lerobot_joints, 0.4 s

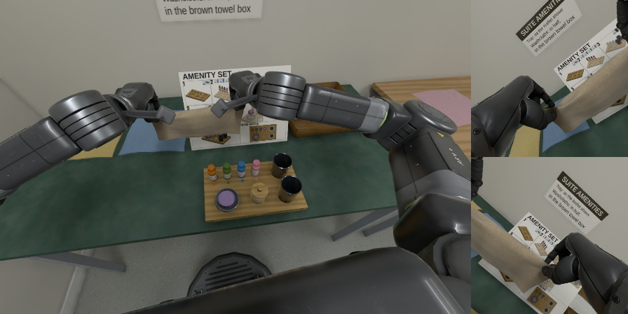R joints 75 43 -68 128 29 -84 68, 489 -104 281, 42 6 -91, 90 14 42, 0, tips 15 37 124, 17 55 124, 6 45 63, -10 43 56, -22 42 51. L joints 71 43 -63 128 28 -85 65, 491 111 280, 42 -6 -91, -90 14 -42, 0, tips 14 -34 124, 17 -53 124, 7 -45 63, -11 -43 56, -22 -42 51. Torso joints 332. Base. Head -12 52. Camera 73 -14 596, 59 -13 -80, -21 -98 0
{"right_j1.pos": 75.4, "right_j2.pos": 42.9, "right_j3.pos": -67.9, "right_j4.pos": 128.4, "right_j5.pos": 29.2, "right_j6.pos": -84.3, "right_j7.pos": 68.2, "right_grip.pos": 0, "right_thumb_x.pos": 14.9, "right_thumb_y.pos": 37.0, "right_thumb_z.pos": 124.1, "right_index_x.pos": 16.9, "right_index_y.pos": 54.8, "right_index_z.pos": 124.3, "right_middle_x.pos": 6.3, "right_middle_y.pos": 45.3, "right_middle_z.pos": 62.7, "right_ring_x.pos": -10.4, "right_ring_y.pos": 43.2, "right_ring_z.pos": 56.1, "right_little_x.pos": -22.0, "right_little_y.pos": 41.7, "right_little_z.pos": 51.3, "left_j1.pos": 70.9, "left_j2.pos": 42.7, "left_j3.pos": -62.8, "left_j4.pos": 128.5, "left_j5.pos": 28.4, "left_j6.pos": -84.8, "left_j7.pos": 64.8, "left_grip.pos": 0, "left_thumb_x.pos": 13.9, "left_thumb_y.pos": -34.4, "left_thumb_z.pos": 123.5, "left_index_x.pos": 17.4, "left_index_y.pos": -53.1, "left_index_z.pos": 124.4, "left_middle_x.pos": 6.7, "left_middle_y.pos": -44.9, "left_middle_z.pos": 62.8, "left_ring_x.pos": -10.6, "left_ring_y.pos": -42.7, "left_ring_z.pos": 55.6, "left_little_x.pos": -22.2, "left_little_y.pos": -42.1, "left_little_z.pos": 51.0, "t1.pos": 332.2, "forward.pos": 0.0, "left.pos": 0.0, "turn_left.pos": 0.0, "pan.pos": -12.0, "tilt.pos": 52.1}

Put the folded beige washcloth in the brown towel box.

{"right_j1.pos": 75.4, "right_j2.pos": 42.9, "right_j3.pos": -67.9, "right_j4.pos": 128.4, "right_j5.pos": 29.2, "right_j6.pos": -84.4, "right_j7.pos": 68.3, "right_grip.pos": 0, "right_thumb_x.pos": 16.5, "right_thumb_y.pos": 50.8, "right_thumb_z.pos": 119.0, "right_index_x.pos": 18.6, "right_index_y.pos": 43.2, "right_index_z.pos": 119.5, "right_middle_x.pos": 6.3, "right_middle_y.pos": 45.1, "right_middle_z.pos": 63.2, "right_ring_x.pos": -10.5, "right_ring_y.pos": 43.5, "right_ring_z.pos": 56.0, "right_little_x.pos": -21.4, "right_little_y.pos": 41.0, "right_little_z.pos": 52.2, "left_j1.pos": 70.9, "left_j2.pos": 42.7, "left_j3.pos": -62.8, "left_j4.pos": 128.5, "left_j5.pos": 28.4, "left_j6.pos": -84.8, "left_j7.pos": 64.8, "left_grip.pos": 1, "left_thumb_x.pos": 16.2, "left_thumb_y.pos": -49.3, "left_thumb_z.pos": 118.6, "left_index_x.pos": 19.0, "left_index_y.pos": -41.0, "left_index_z.pos": 119.3, "left_middle_x.pos": 6.6, "left_middle_y.pos": -44.7, "left_middle_z.pos": 63.0, "left_ring_x.pos": -10.8, "left_ring_y.pos": -43.0, "left_ring_z.pos": 55.2, "left_little_x.pos": -21.5, "left_little_y.pos": -41.3, "left_little_z.pos": 51.3, "t1.pos": 332.2, "forward.pos": 18.4, "left.pos": -120.5, "turn_left.pos": -1.9, "pan.pos": -12.0, "tilt.pos": 52.0}
